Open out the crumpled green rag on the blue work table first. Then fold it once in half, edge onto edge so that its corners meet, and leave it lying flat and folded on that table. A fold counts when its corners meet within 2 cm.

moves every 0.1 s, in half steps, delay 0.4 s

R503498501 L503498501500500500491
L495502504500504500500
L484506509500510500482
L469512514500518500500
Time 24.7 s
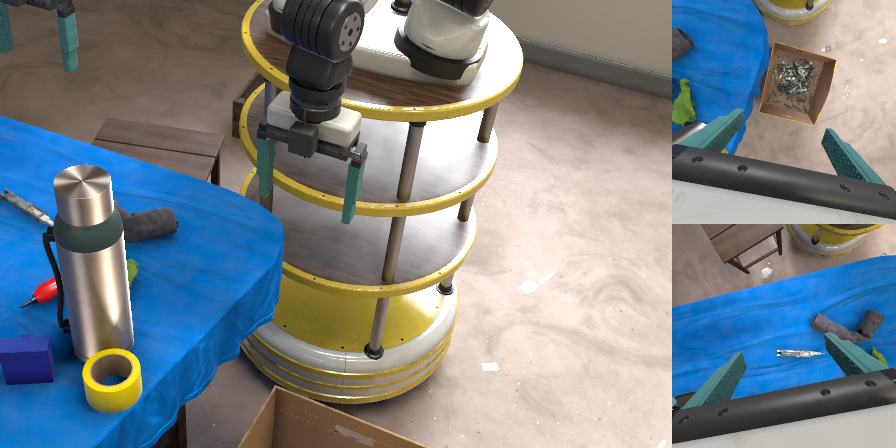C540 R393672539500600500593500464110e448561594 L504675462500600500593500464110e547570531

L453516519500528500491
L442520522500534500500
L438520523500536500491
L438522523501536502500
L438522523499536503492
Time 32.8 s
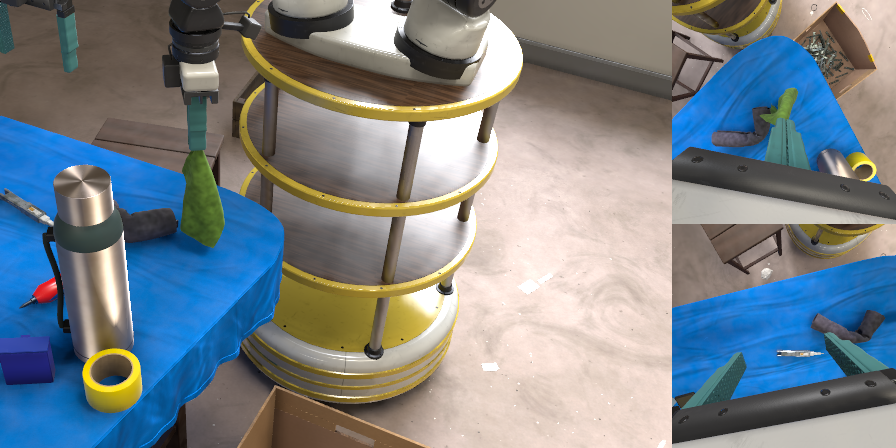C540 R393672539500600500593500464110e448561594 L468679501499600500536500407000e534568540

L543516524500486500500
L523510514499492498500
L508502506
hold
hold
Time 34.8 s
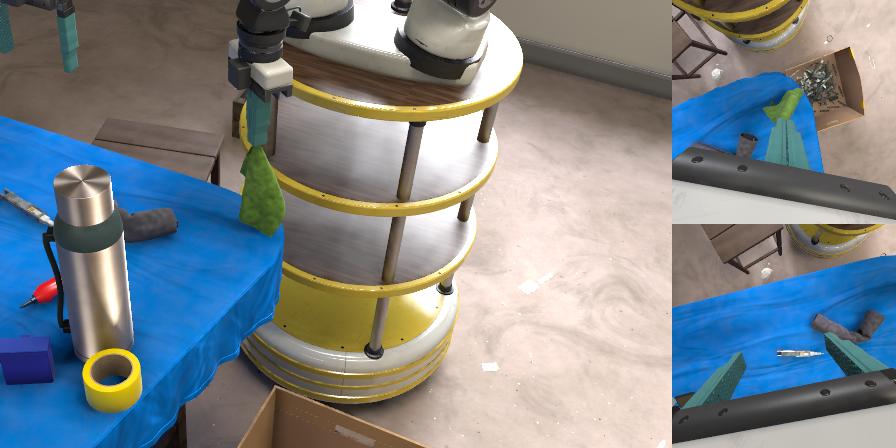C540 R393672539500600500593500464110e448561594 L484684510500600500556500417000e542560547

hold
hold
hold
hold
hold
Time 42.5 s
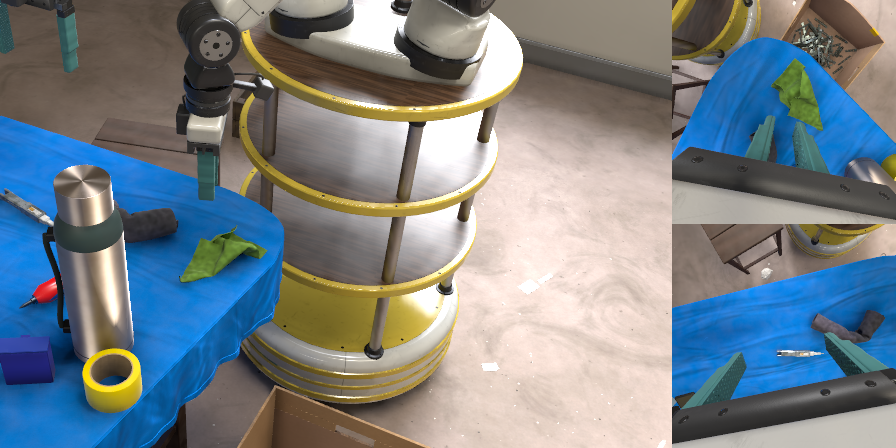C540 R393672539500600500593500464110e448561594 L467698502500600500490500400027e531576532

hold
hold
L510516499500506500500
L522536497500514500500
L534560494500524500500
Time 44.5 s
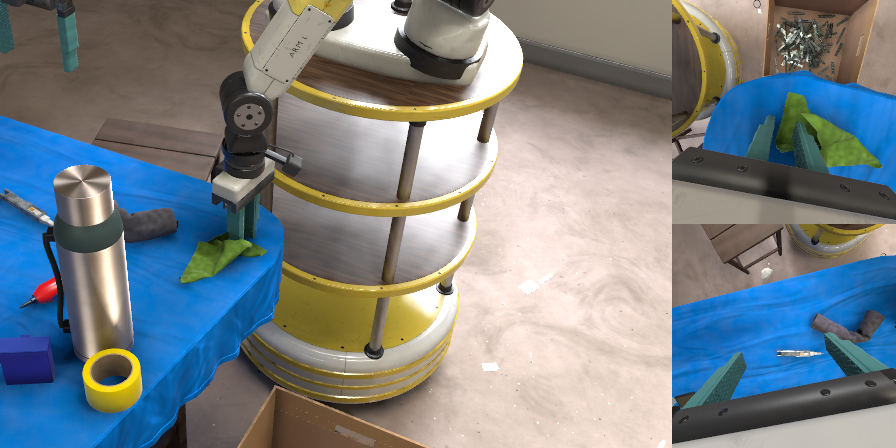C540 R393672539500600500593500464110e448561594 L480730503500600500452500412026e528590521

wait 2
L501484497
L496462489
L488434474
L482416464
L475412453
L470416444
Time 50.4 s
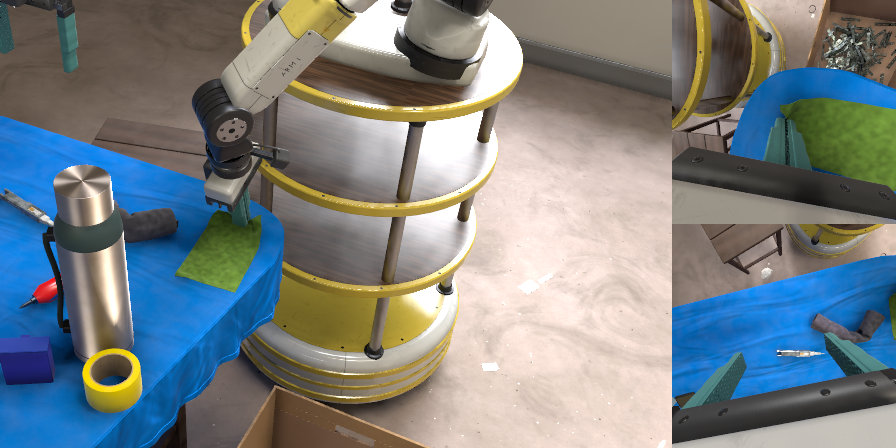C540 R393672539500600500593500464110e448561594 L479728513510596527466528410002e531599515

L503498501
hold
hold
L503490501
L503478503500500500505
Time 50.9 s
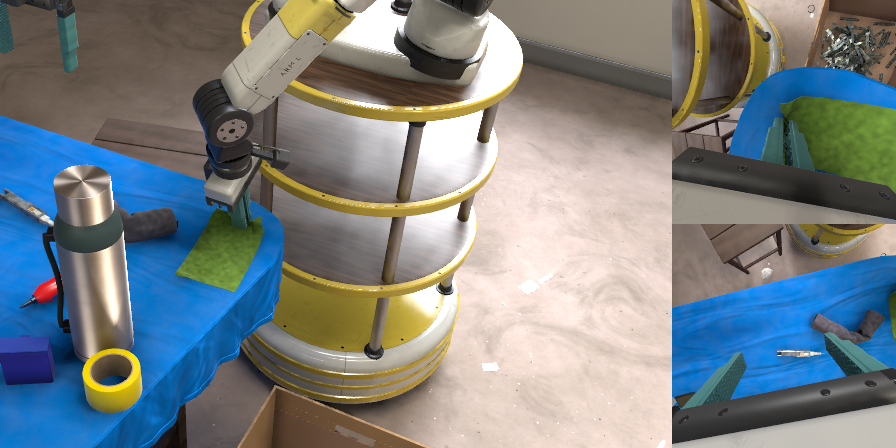C540 R393672539500600500593500464110e448561594 L479728513510596526465527410016e530598515

L499460504498500501500
L495442506492500502505
L491428505485500505500
L486420502480500508500
L482418503478500509500
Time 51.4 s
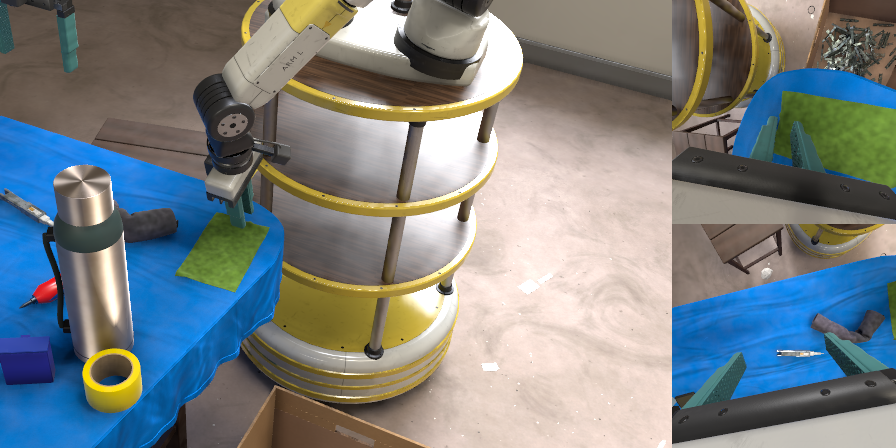C540 R393672539500600500593500464110e448561594 L479723514509596525465527410021e532595517

L482420502476500510500
L484436503481500508500
L490458501487500504503
L496478499
L501492502498500501500
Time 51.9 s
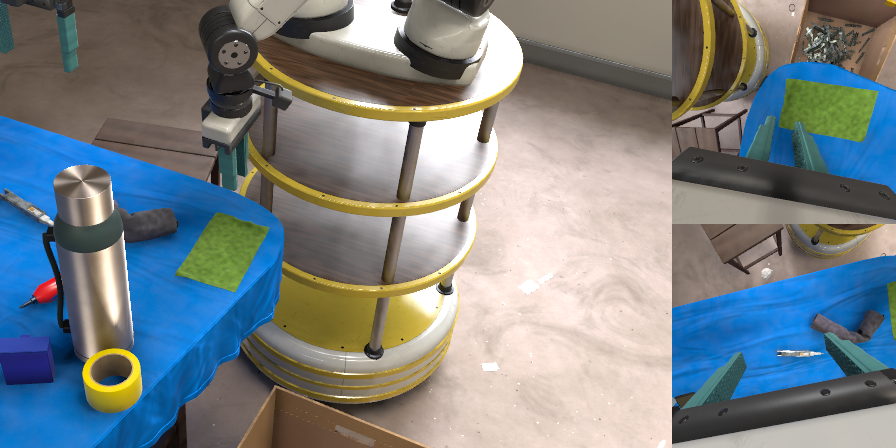C540 R393672539500600500593500464110e448561594 L474702514502600506464507407026e535575531

hold
hold
L503498501
hold
hold
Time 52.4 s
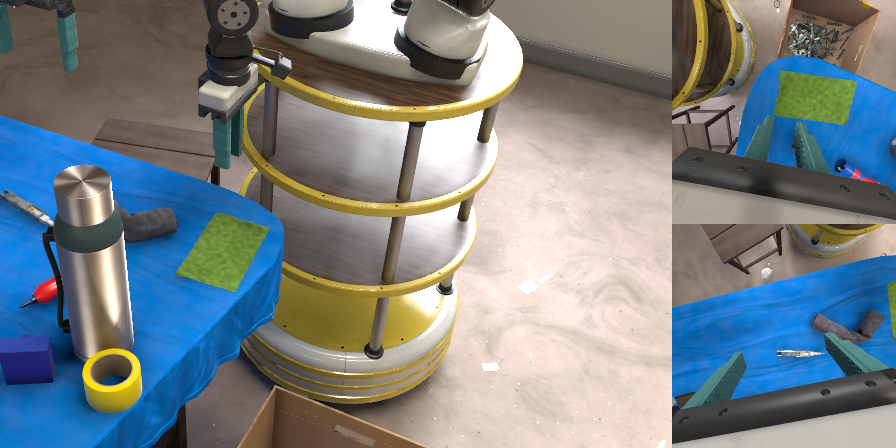C540 R393672539500600500593500464110e448561594 L472696514500600500464500407029e536570536

L507514502500498500500
L511534503500496500500
L518560505500494500500
L523578506501492502500
L525586507501490502500
L521584506498492501500
L514576506
L507564502498498501500
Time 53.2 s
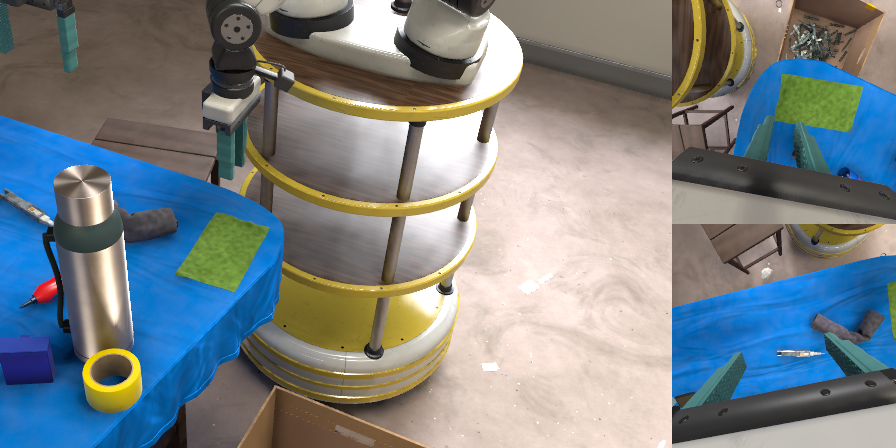C540 R393672539500600500593500464110e448561594 L475706515500600501468501405029e532575533

L504546501
L502530499
L501514502
L503504501
hold
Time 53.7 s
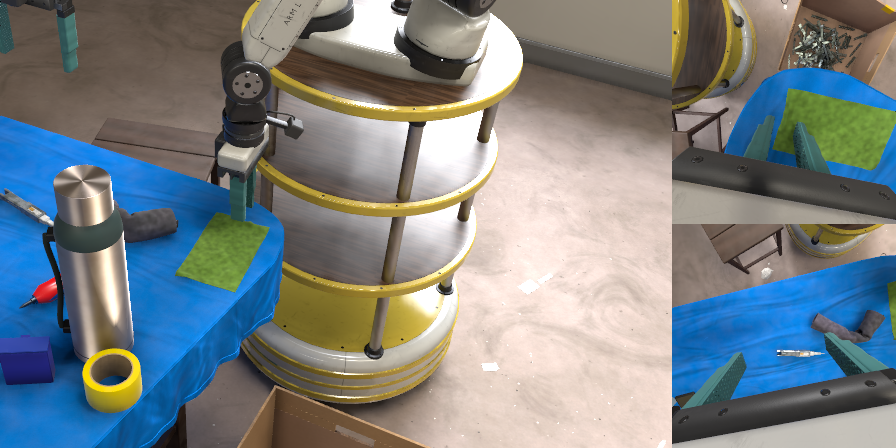C540 R393672539500600500593500464110e448561594 L479728516500600500473500404029e523585529

L503502501502500499471
hold
hold
hold
hold
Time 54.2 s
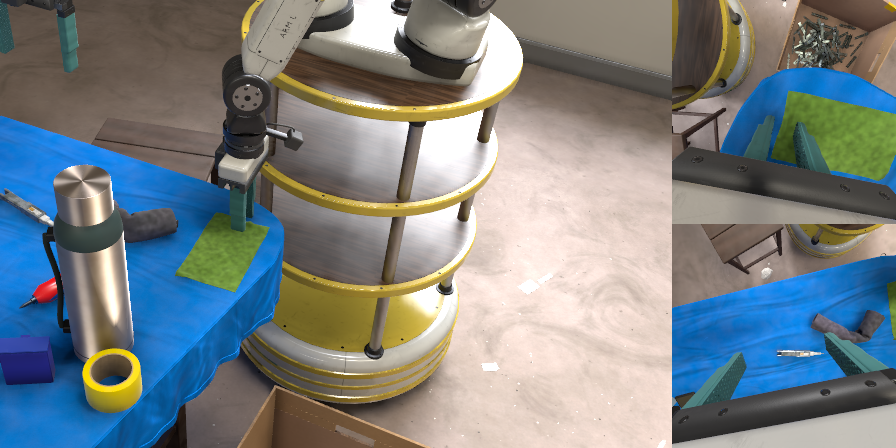C540 R393672539500600500593500464110e448561594 L478730516500600500473500404029e522586529

L503502503500500500500
hold
hold
L504490499502500499500
L502474493504500499500
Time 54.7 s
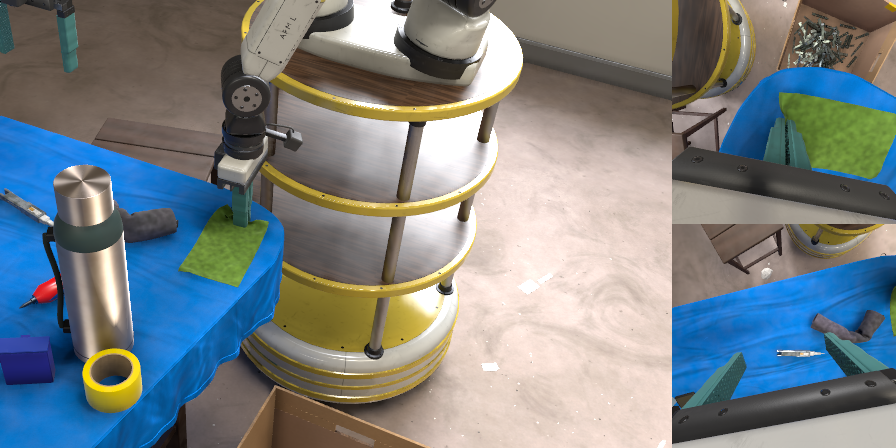C540 R393672539500600500593500464110e448561594 L478730516500600500473500404002e522586529

L497456482508500500500
L492444469512500498500
L488448454513500496500
L484462442515500495500
L482484436517500495500
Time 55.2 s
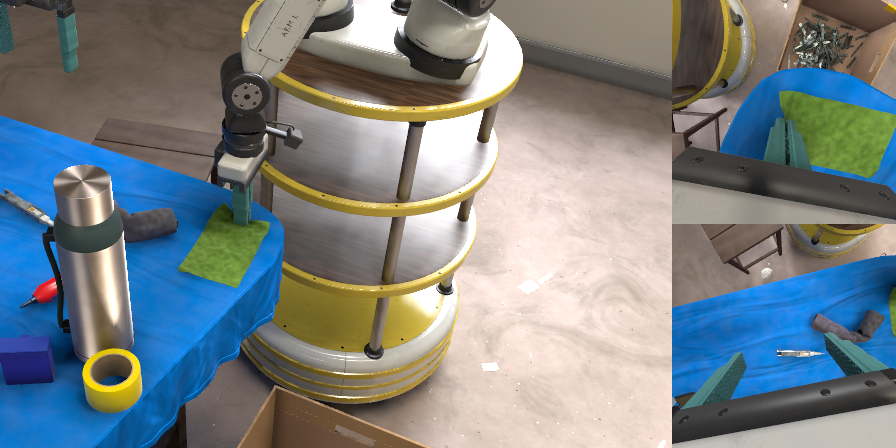C540 R393672539500600500593500464110e448561594 L478725514501600503473503404002e526585527

L483502432515500495500
L485518438514500498500
L488528447510500499500
L489536459508500498500
L492536469506500498500
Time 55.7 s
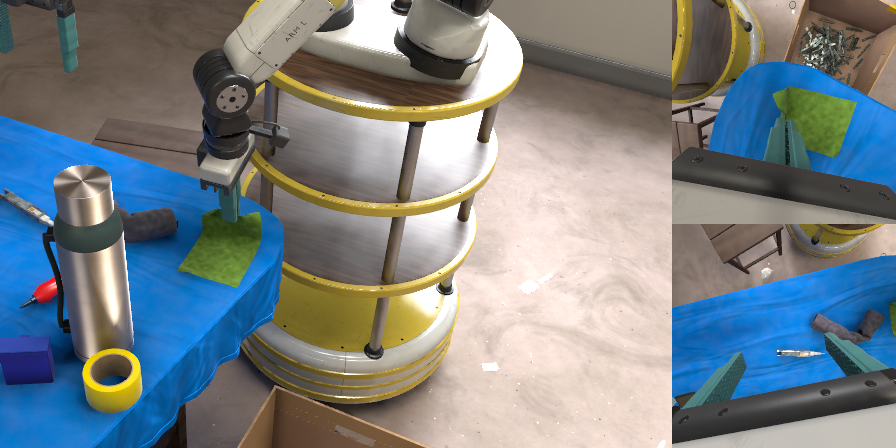C540 R393672539500600500593500464110e448561594 L474717499505599516473516405002e532595517

L495530476
L499518484502500499500
L500508494
L502502499
hold
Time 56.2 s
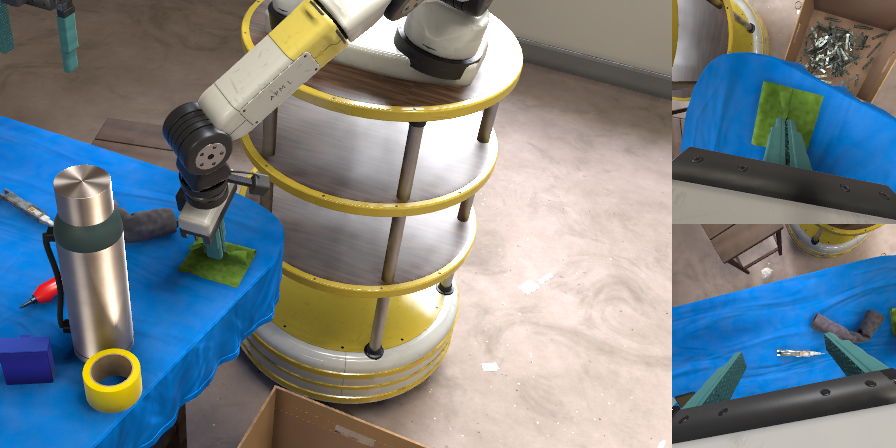C540 R393672539500600500593500464110e448561594 L470726486507597525473526407002e528612511

L503498501
L503498501500500500518
hold
hold
hold
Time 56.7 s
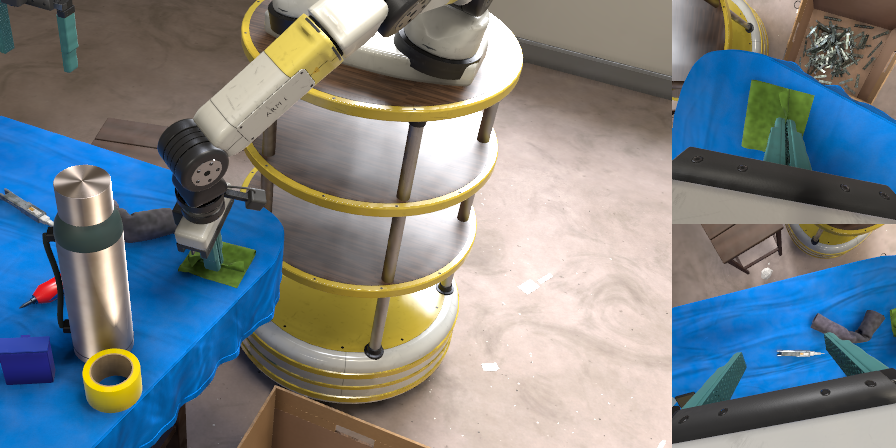C540 R393672539500600500593500464110e448561594 L470727485507596525474526407002e527614510

hold
hold
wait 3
L501492497
L499482490500500500515
L494462487496500501500
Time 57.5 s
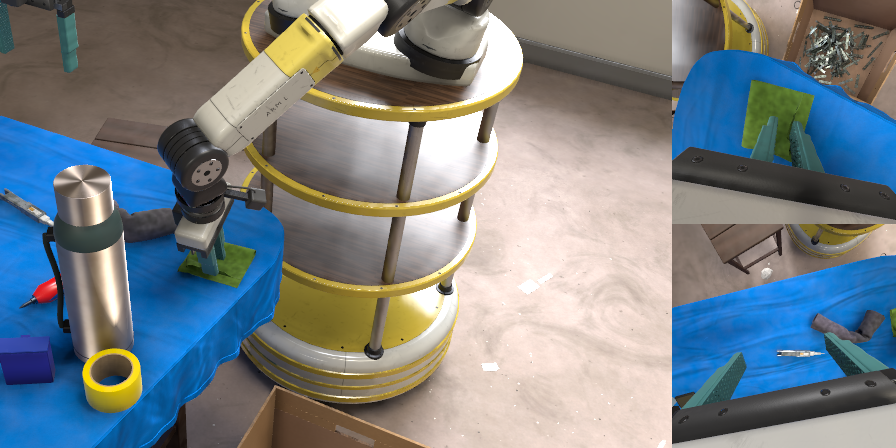C540 R393672539500600500593500464110e448561594 L470727485507596525474526407020e527614510

L490442487492500502515
L483424493489500504500
L480414504483500505510
L479408513477500507500
L479408515477500507500e512420540
L481424512481500506500e508440533
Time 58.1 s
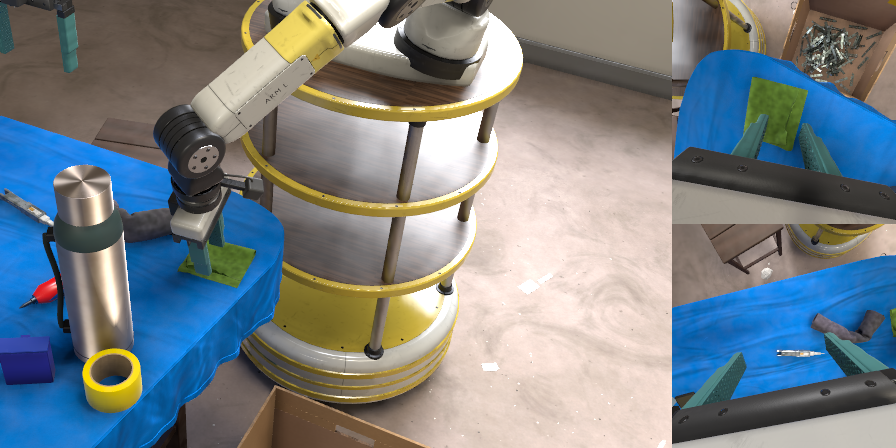C540 R393672539500600500593500464110e448561594 L468718482506597522473522406050e528607513

L488446508487500504500e504462526
L494468508492500502500e500480515
hold
hold
hold
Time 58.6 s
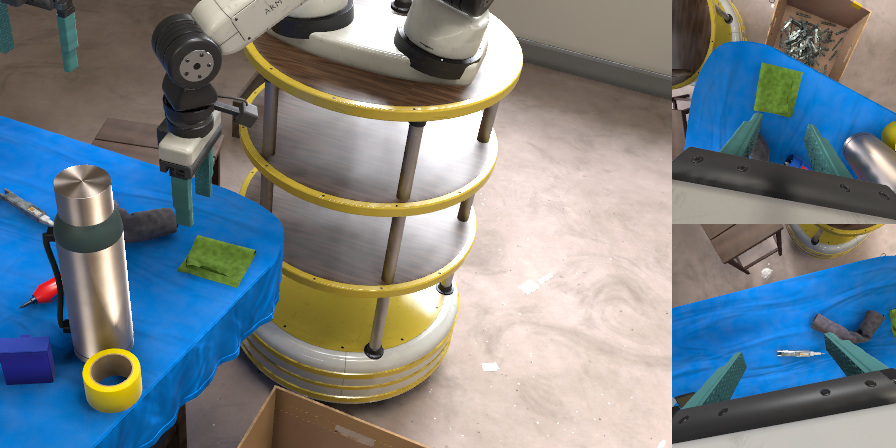C540 R393672539500600500593500464110e448561594 L462694485500600502473502404060e530587523

hold
L504516501500498500486
L509536501500496500471
L513562502500494500500
L517582501498492501466
L518592503498492501500
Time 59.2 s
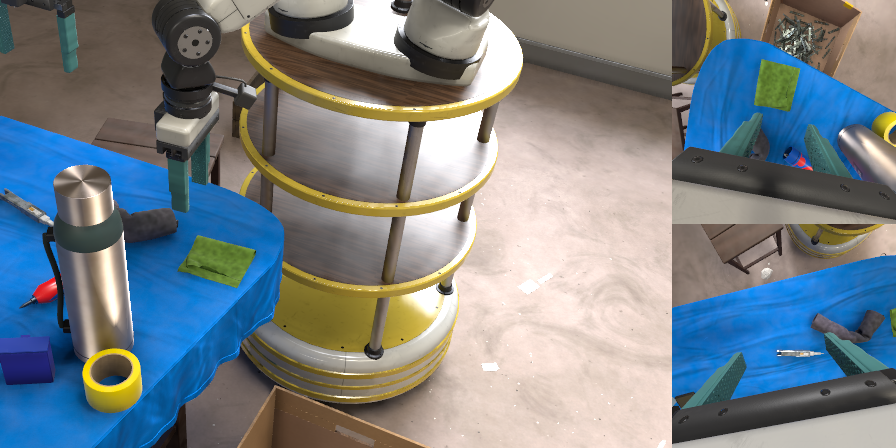C540 R393672539500600500593500464110e448561594 L461694485500600501473501404060e530586524

L518590503500492500500
L513582502501494502500
L509572501
L504552501
L503532501
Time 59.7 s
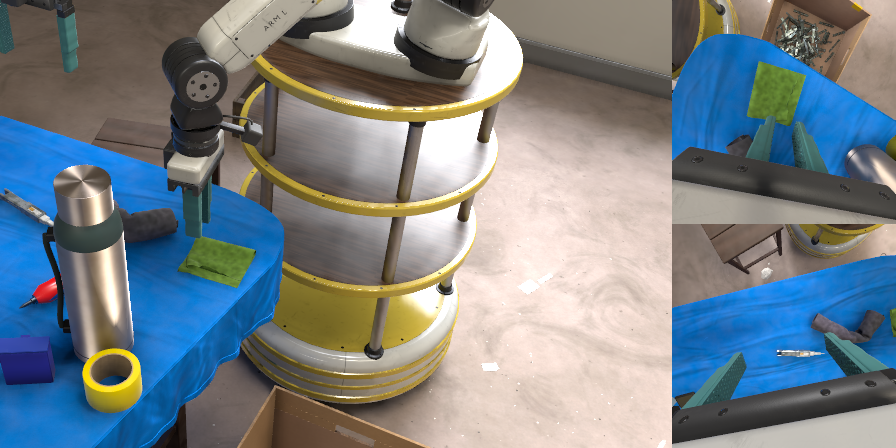C540 R393672539500600500593500464110e448561594 L465716486501600500480501402026e527595519

L503514501
L503506501
hold
hold
L501496502500500500490
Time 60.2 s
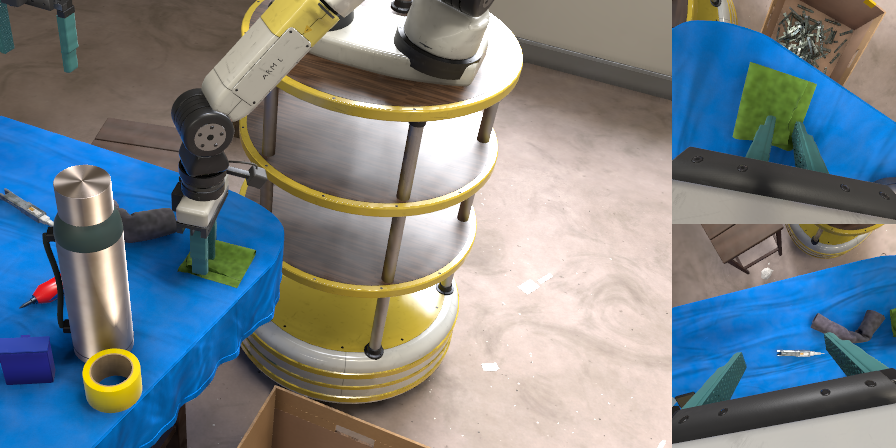C540 R393672539500600500593500464110e448561594 L466729486500600501481500402026e524602517

L501496502500500500490
L503498501500500500490
hold
hold
L503498501500500500492
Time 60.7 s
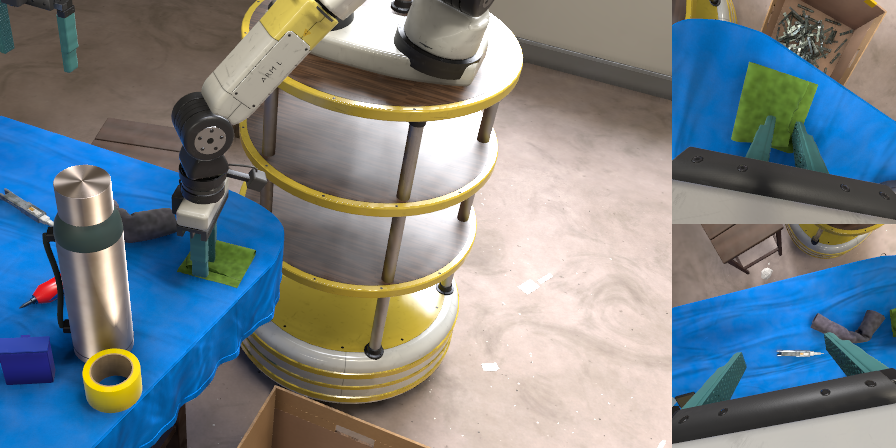C540 R393672539500600500593500464110e448561594 L466729486500600500481500402026e524602517

L501498502500500500492
L501498502500500500495
hold
hold
hold
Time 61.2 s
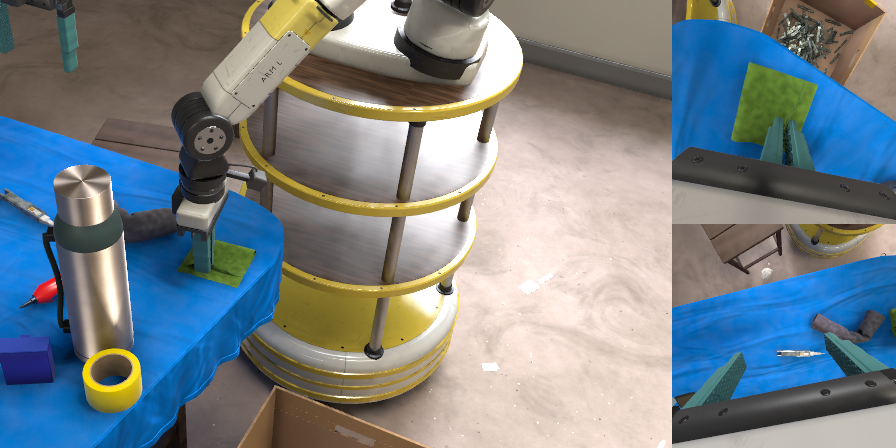C540 R393672539500600500593500464110e448561594 L466729486500600501481501402002e524602517

hold
L502494499502500499500
L501488497508500498500
L501484496514502498500
L500486494518504497500
L498494492519504494500
L498502492517502495500
L498506494514502498500
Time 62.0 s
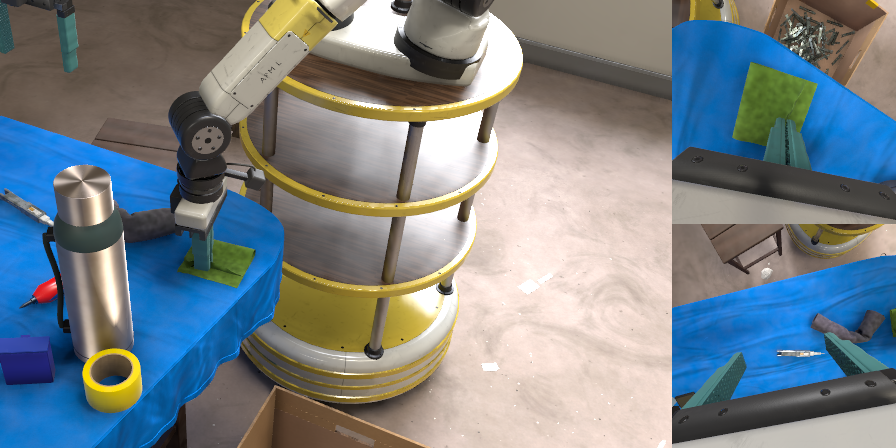C540 R393672539500600500593500464110e448561594 L466728485501600504481505402002e525605515

L499506496508502500500
hold
hold
hold
hold
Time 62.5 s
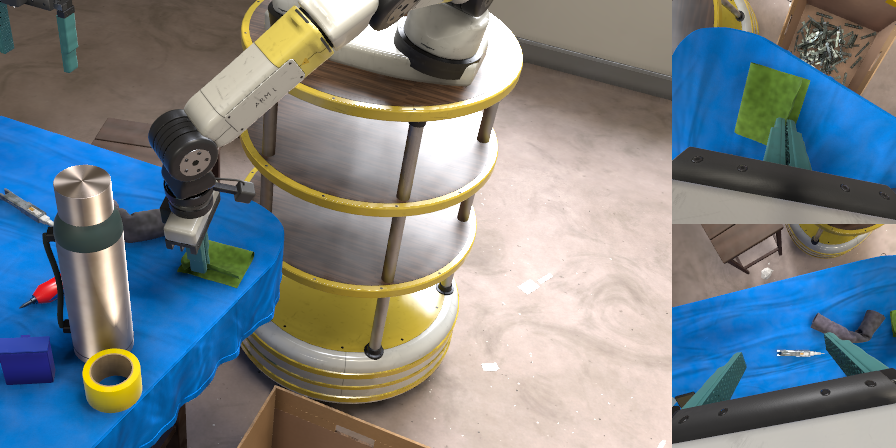C540 R393672539500600500593500464110e448561594 L464728483505598520479520404002e524615511

L503498501502500499518
hold
L503498501500500500500
hold
hold
hold
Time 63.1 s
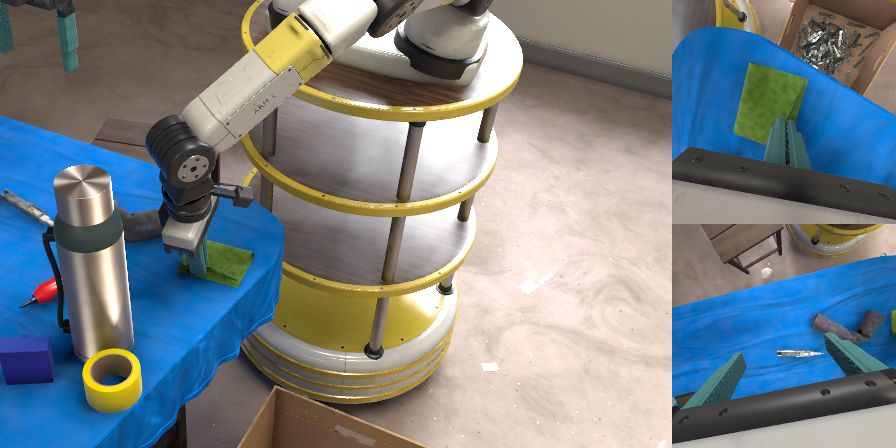C540 R393672539500600500593500464110e448561594 L464728483506598521478521405002e524616511

L502496499
L500484494
L497468490498500501515
L495446489494500502500
L495426497492500502530
L495412510487500504500
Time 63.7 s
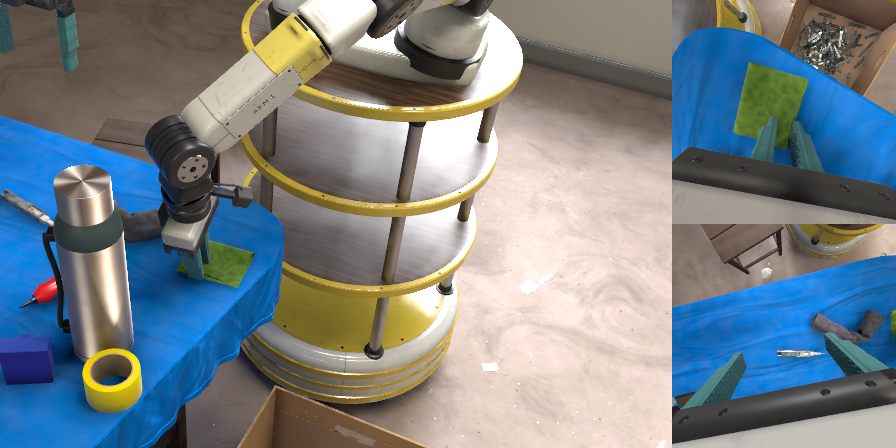C540 R393672539500600500593500464110e448561594 L464727482506598520478521405020e524616511

L494408521483500505517
L495408525483500505500
L496418522485500505500
L497438518487500504500
L499462511492500502500
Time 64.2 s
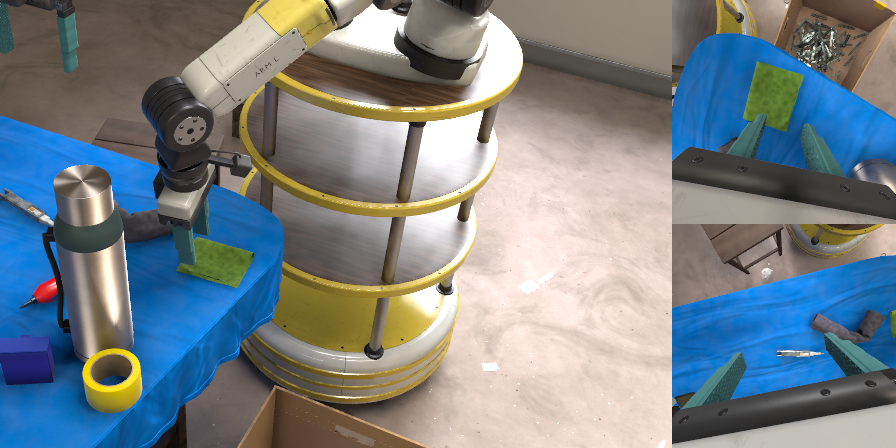C540 R393672539500600500593500464110e448561594 L462709482503599512478512403059e527598517

L502482506
hold
L503498501500500500500
hold
hold
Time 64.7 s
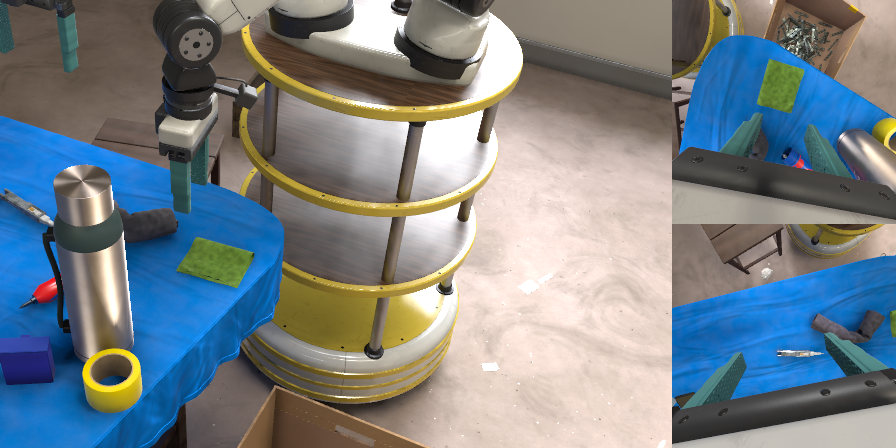C540 R393672539500600500593500464110e448561594 L461693486500600500478500402060e530584525

hold
hold
hold
hold
hold
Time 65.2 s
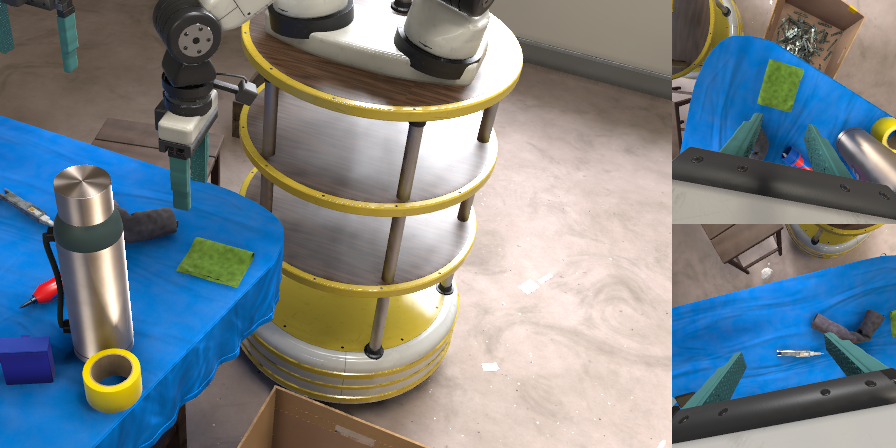C540 R393672539500600500593500464110e448561594 L461693486500600500478500402060e530584525

hold
hold
hold
hold
hold
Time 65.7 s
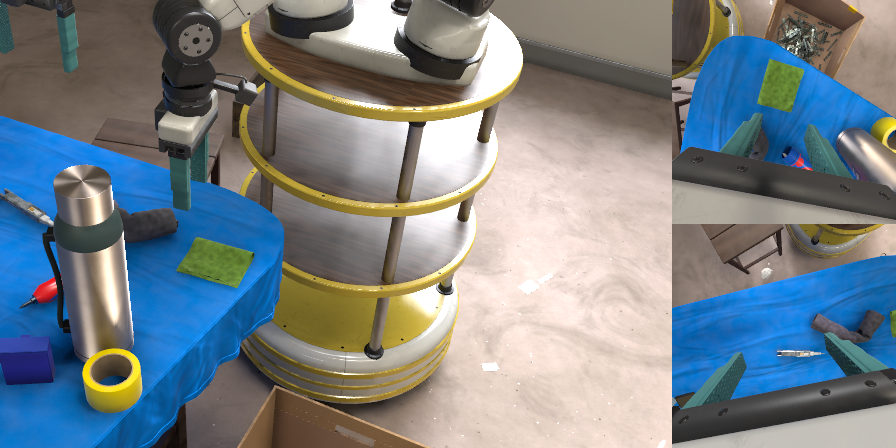C540 R393672539500600500593500464110e448561594 L461693486500600500478500402060e530584525

done
